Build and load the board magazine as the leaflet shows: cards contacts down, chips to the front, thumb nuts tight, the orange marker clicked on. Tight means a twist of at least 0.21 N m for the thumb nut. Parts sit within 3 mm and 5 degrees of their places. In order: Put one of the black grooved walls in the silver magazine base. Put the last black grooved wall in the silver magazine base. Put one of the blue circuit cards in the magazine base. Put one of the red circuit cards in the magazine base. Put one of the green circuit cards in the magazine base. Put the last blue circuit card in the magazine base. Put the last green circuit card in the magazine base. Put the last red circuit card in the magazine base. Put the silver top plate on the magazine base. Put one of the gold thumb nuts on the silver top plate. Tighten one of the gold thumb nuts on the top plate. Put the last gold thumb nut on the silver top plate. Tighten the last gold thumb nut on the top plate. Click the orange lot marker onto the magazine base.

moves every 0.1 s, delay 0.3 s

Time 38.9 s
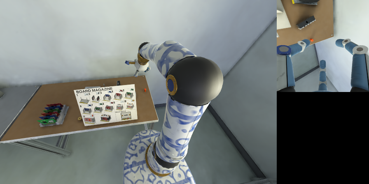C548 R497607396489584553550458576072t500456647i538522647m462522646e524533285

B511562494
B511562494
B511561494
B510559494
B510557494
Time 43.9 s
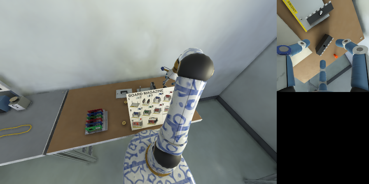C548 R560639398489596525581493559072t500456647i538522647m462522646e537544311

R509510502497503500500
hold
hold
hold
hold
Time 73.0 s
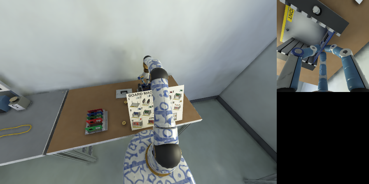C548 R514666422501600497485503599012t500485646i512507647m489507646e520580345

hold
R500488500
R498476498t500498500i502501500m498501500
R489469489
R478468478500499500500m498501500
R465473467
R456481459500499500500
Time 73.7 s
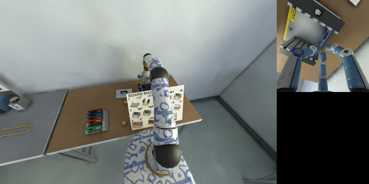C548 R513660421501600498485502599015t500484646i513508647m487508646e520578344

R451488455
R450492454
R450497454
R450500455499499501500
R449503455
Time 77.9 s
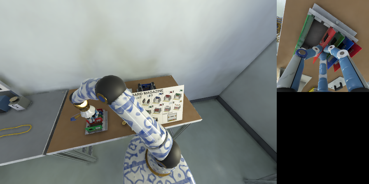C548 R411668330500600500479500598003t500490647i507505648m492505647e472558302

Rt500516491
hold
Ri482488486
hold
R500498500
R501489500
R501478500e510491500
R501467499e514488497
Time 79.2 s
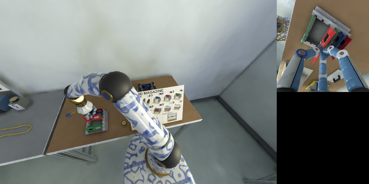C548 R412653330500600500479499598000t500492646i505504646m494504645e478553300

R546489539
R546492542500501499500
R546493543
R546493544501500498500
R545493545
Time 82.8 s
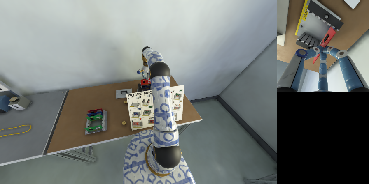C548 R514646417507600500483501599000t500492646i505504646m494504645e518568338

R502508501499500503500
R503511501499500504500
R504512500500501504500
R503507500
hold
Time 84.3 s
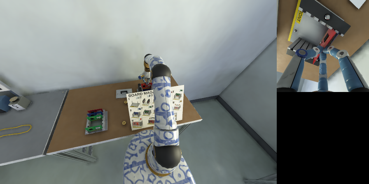C548 R515661417501600498484502599000t500492646i505504646m494504645e520573341

hold
hold
Rt500508496i490494494m509495495
Rt500501500i499500500m501500500
Rt500499500i501500500m499501500
Rt500499500i501501500m499501500
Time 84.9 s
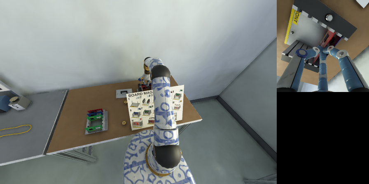C548 R515666417501600499484501599000t500492646i505504646m494504645e520574342

Rt500498499i502501499m498501499
Rt500498499i503502500m497502500
Rt500496499i504503500m495503500
Rt500497500i505504501m494504501
R500500501t500499500i505505501
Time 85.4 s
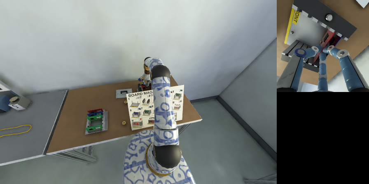C548 R515666417501600499484501599002t500488647i506504646m493504645e520574342

Ri506505501m494505502
Ri506505502m494505503
Rm494505503
Ri505505503m494505503
Rm494505503
Ri505505504m494505504
R500496501i505506504m494506504
R500486501i505506504
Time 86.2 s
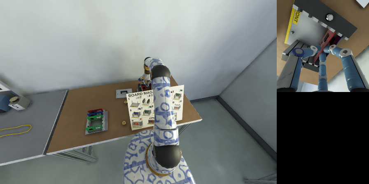C548 R515666417501600499484501599008t500486646i509505644m490505644e520574342

R495474497t500497501i509507503m492507503
R487466488500499500500t500497500i508506501m493506501
R475466476i502500499m500499499
R464473466t500499500i498497498m504496499
R458482459i496496498m505496499
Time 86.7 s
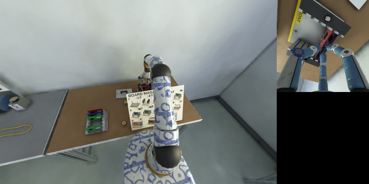C548 R514659416501600499484501599021t500485647i516512649m482512648e520571340

R455488456499499500500
R454493455
R453498454
R453502454
R454504455500499500500
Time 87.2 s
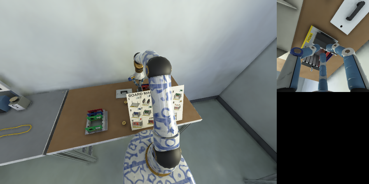C548 R494648397501600500482500598019t500483647i515509647m485509647e513554325

R455506455
R455507455
R455508455
R455509455499499501500
R456509454
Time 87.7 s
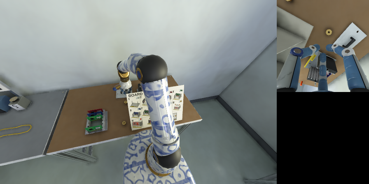C548 R469649373501600500481500598018t500483647i515509647m485509647e505546312

R456508454
R456508454
R456508454500499500500
R457508454
R457507453
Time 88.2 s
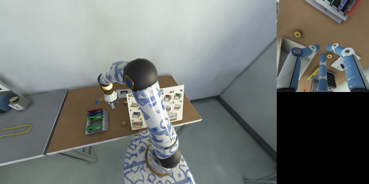C548 R445654349500600500481500598018t500483647i515509647m485509647e496544304

R459507455
R463507460
R471507468
R479508477500499501500
R487507486
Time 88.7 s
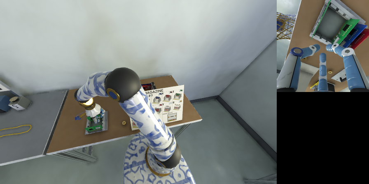C548 R423658325501600500480500598018t500483647i515509647m485509647e484547297

R495503494
hold
hold
hold
R500500500
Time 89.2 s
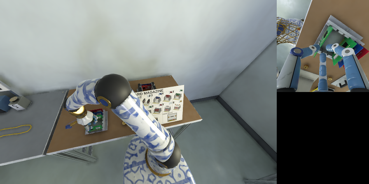C548 R415661316500600501479499598018t500483647i515509647m485509647e477550294

R500501500
R499507501
R499513501499500500500
R499515501
R500513500
R500508500
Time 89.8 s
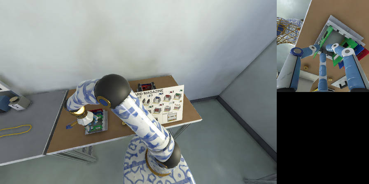C548 R414663316500600500479500598018t500483647i515509647m485509647e477551294

R500503500
hold
Rt500503500i498498500m503498500
Rt500505500i496497500m505497500
Rt500505500
Rt500505500i496497500m505497500
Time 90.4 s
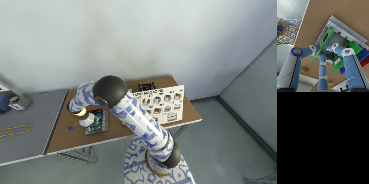C548 R414668316500600500479501598018t500483647i515509647m485509647e474553296

Rt500505500i496497500m505497500
Rt500505500i496497500m505497500
Rt500500499i495497500m501499499
Rt500500499i495497499
Rt500506498i495497497m506495497
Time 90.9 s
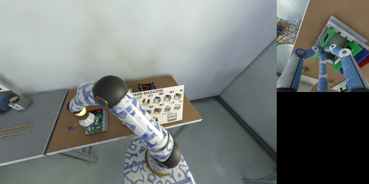C548 R414668316500600500479500598006t500490647i510506647m491506647e474553296

Rt500513494i489493492m514491492
Rt500518490i483490487m521488486
Rt500518490i482488486m520487485
Ri481489485
Ri481489486m520487485
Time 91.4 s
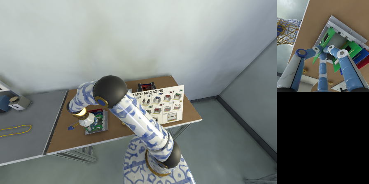C548 R414668316500600500479500598000t500491647i507504647m494504647e474553296

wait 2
R500489500
R500477500
R501465500
R501459500
R503456502
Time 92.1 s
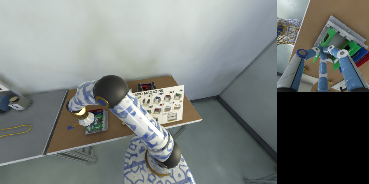C548 R414665316500600500479500598000t500492647i506504646m495504646e475552295

R508458507500500499500
R522470522
R536482537500501499500
R544490544
R545493546500501498500
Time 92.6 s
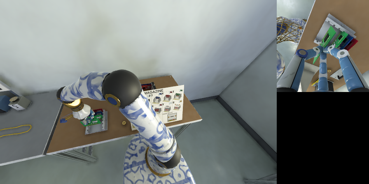C548 R417644318500600500479500598000t500492647i506504646m495504646e484545292

R545494546
R545494547
R545493547
R545493547500501498500
R544492547
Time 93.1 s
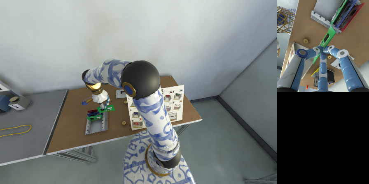C548 R440639342501600500480501598000t500492647i506504646m495504646e496541295

R544492547
R545491547501501499500
R545491546
R545493545501501499500
R546494546
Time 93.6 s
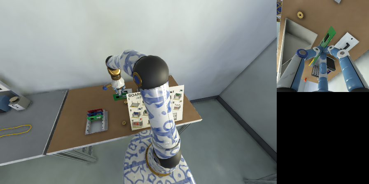C548 R464635367503600499481501598000t500492647i506504646m495504646e502542302

R546496545501501498500
R547498544
R548501543
R548504542501501499500
R544508538
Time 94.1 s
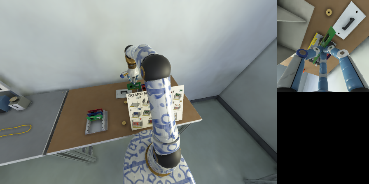C548 R488632391505600499483501599000t500492647i506504646m495504646e508547314

R538511532
R528513523501500499500
R519512514
R509508507501500499500
hold
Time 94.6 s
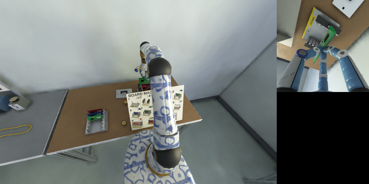C548 R511636410506600499484502599000t500492647i506504646m495504646e515558329

hold
hold
hold
hold
R500507499500501499500
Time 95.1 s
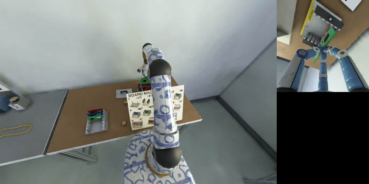C548 R515638413507600500484501599000t500492647i506504646m495504646e516562333

R501514498
R501514498
R501510499
R500508500
R500507500
R499505500
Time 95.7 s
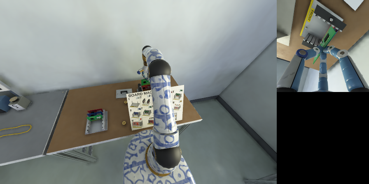C548 R515643413508600500485501599000t500492647i506504646m495504646e516562333

R498503500
R497503499
R498504499
R501505500499500502500
R503507501499500503500
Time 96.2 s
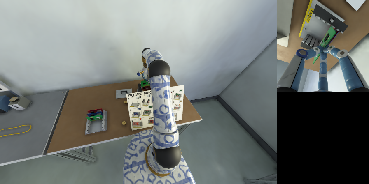C548 R515646413508600500485501599000t500492647i506504646m495504646e515563334

R504510501500500504500
R503511500500500504500
R503507500
R501503500
hold
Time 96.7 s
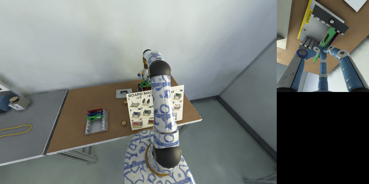C548 R515650413504600499485502599000t500492647i506504646m495504646e517564335

hold
R501508500
R501518500
R500525501
R500526501
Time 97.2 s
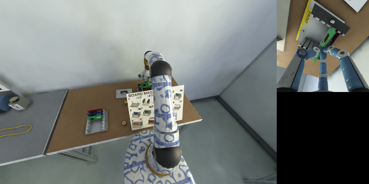C548 R516652413502600499485501599000t500492647i506504646m495504646e518565335

R500523500
R501518500
R500510500
hold
R500500501
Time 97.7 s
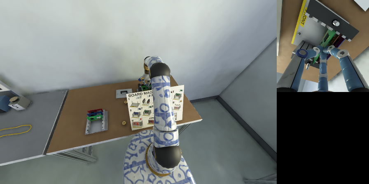C548 R516664413502600499485502599000t500492647i506504646m495504646e518569338

hold
Rt500513493i486492490m515491489
Rt500504498i495497497m505497497
Rt500499500i501500500m499500500
Rt500499500i501501500m499501500
Rt500499500i502501500m498501500
Rt500498499i502502500m498502500
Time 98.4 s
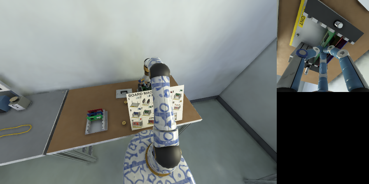C548 R516666413502600499485501599000t500491647i506504646m495504646e518569339

Rt500495499i506504500m493504500
Rt500495499i507505500m492505500
Rt500498500i508505501m491505501
Ri508506502m491505502
Ri508506503m492505503
Ri508506504m493505503
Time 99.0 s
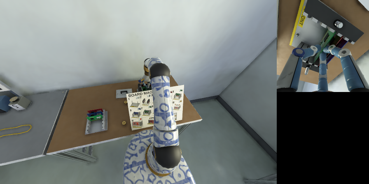C548 R516666413502600499485501599006t500485646i508504644m492505645e518569339

Ri508506504m494505503
Rm495505503
Ri507507504m495505503
R499500502i507507504m496506503
R499492502m496506503
R498480500t500498500i508508504m495507503
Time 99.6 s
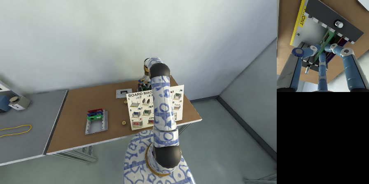C548 R516666413502600499485501599013t500485647i513506645m486506646e518569339

R490470494i506508502
R480465486i500502500m500501500
R466468476500499500500i496496498m503497498
R456475469i495495498m504496498
R450483466i496496498
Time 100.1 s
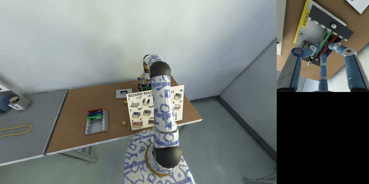C548 R513657411502600499485501599027t500484647i521514649m481513649e517566336

R447489465499499501500
R447494465
R447498465
R446503465
R446507465500499500500
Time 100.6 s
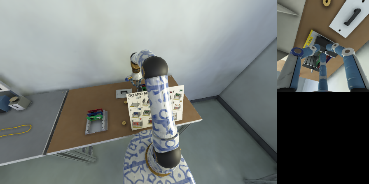C548 R489646394502600500483500599019t500483647i515509647m485509647e509553323

R447509466
R447511467499499501500
R447513467499499501500
R447513467500499501500
R447511466
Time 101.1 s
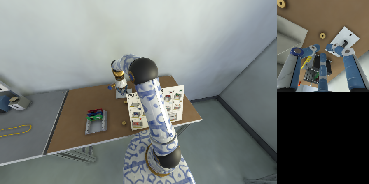C548 R460649376502600500482500598019t500483647i515509647m485509647e498549314

R447510466
R447509467500499501500
R448509467
R452508469
R459507473
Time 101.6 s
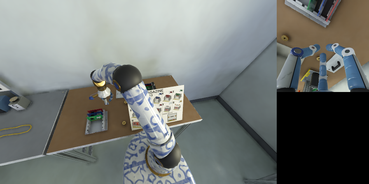C548 R432656358501600500481500598019t500483647i515509647m485509647e485553310

R469507480500499501500
R479508486
R489505493
hold
R500500500
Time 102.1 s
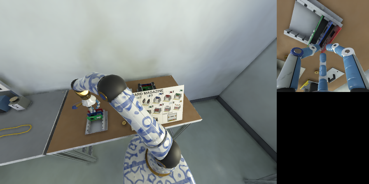C548 R410660345501600500480500598019t500483647i515509647m485509647e472560306

hold
R500501500
R501506500
R503513499
R502516499
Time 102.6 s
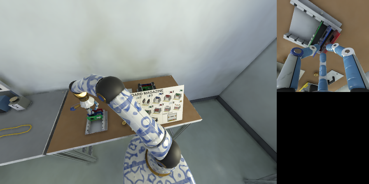C548 R408661344500600500479500598019t500483647i515509647m485509647e471562305

R501515500
R500509500
hold
hold
Rt500503500i497498500m503498500
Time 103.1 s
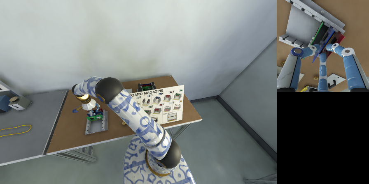C548 R409668343500600500479500598019t500483647i515509647m485509647e469563306

Rt500505500i495497500m505497500
Rt500505500m505497500
Rt500505500i495497500m505496500
Rt500505500i495497500m505496500
Rt500505500i495497500m505497500
Rt500500499m505497499
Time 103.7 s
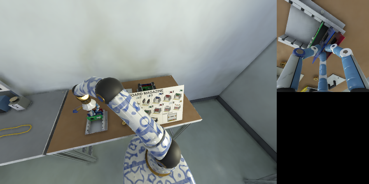C548 R409668343500600500479500598010t500488647i512507647m489507647e469564306

Rt500507496i492495495m509494494
Rt500513492i486491489m515490488
Rt500518489i480488484m519488484
Rt500517491i481489486
Rt500516491m519489486
